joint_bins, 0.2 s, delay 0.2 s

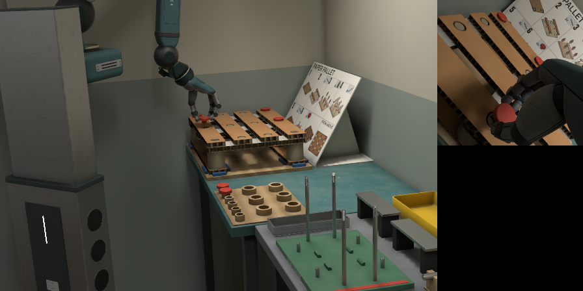R joints 39 45 142 -44 0, 360 -224 137, 0 0 -100, 78 -63 0, 27, tips 15 25 124, 21 67 125, 4 68 126. Torso joints 868. Base. Camera -1341 -1272 563, 83 49 -25, 49 -87 -6

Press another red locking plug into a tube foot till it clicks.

128 134 126 125 128 33 128 128 128 128 128 128 128 128 128 128 128 128 128
